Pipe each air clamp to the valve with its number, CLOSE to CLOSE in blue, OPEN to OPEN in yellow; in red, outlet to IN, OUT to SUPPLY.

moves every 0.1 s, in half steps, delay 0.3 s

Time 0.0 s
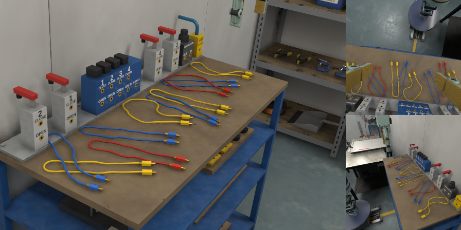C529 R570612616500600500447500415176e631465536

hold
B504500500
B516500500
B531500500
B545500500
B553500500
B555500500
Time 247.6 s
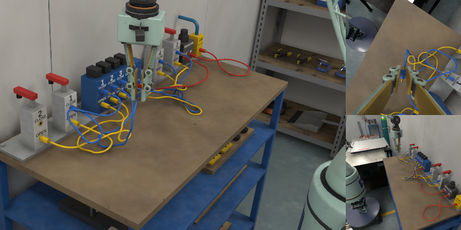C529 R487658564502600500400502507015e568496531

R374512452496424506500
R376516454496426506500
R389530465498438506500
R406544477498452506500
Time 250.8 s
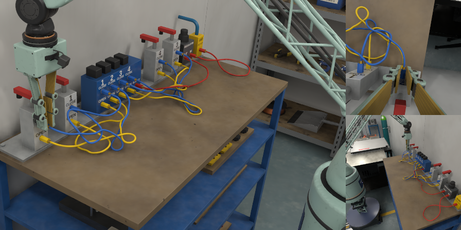C529 R425679551502600499448500415015e520532530

R494502502
R502502498
R504500498
hold
hold
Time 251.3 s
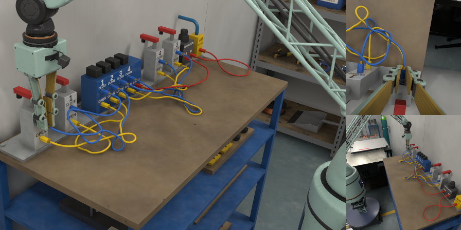C529 R425679551501600499448500415015e520532530

R502500498500500498510
R502500498500500500509
hold
hold
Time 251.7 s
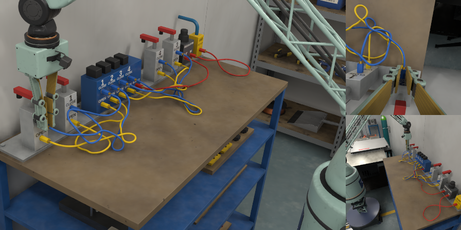C529 R425680551500600500448500415015e521530529

hold
hold
R500496500
R502490500
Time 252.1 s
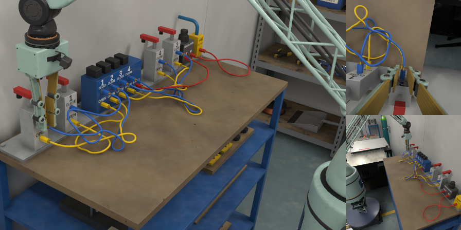C529 R425680550500600500448500415025e522530529

R510478495
R521464486
R540448475
R559436461
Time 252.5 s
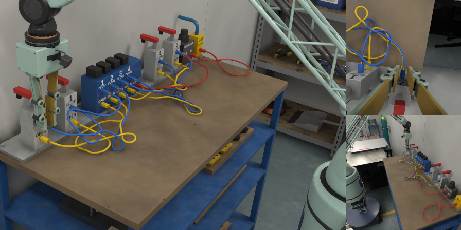C529 R425678550500600500448500415025e522530529

R574432452500500498540
R584432445500500498540
R590434445500500496540
R594436440498500496540
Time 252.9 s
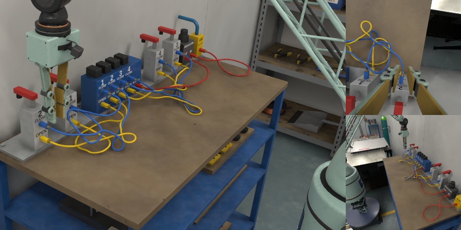C529 R435667544499600500448499415025e531520525

R594436440498500494540
R594436442498500494531
R586440445
R576448452
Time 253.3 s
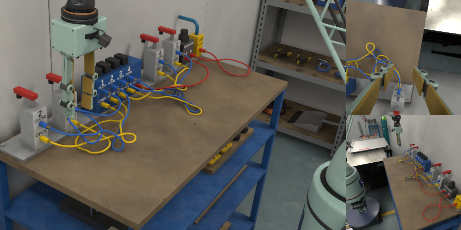C529 R454654532498600501448499415066e550504518

R557462463
R540474475
R521486486
hold
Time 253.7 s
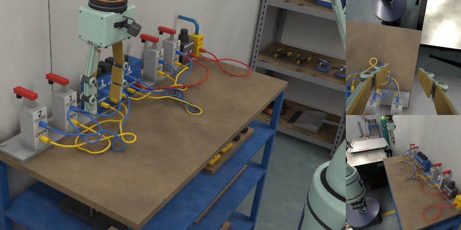C529 R471642522498600501448499415090e569493511

hold
hold
hold
hold
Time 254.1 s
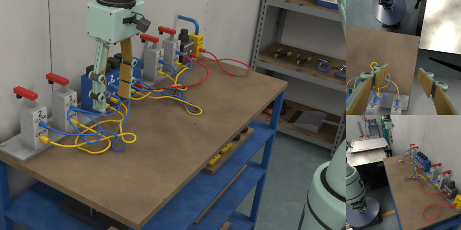C529 R475639519499600500448500415090e574490510

hold
hold
hold
hold
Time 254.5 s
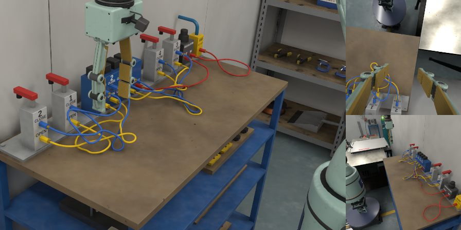C529 R475639519500600500448500415090e574491510

hold
hold
hold
hold
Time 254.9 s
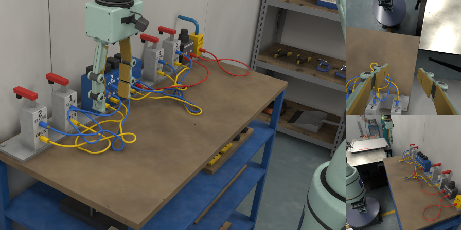C529 R475639519500600500448500415090e574491510

hold
hold
hold
hold
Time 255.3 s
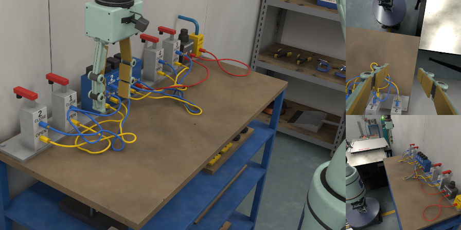C529 R475639519500600500448500415090e574491510

done
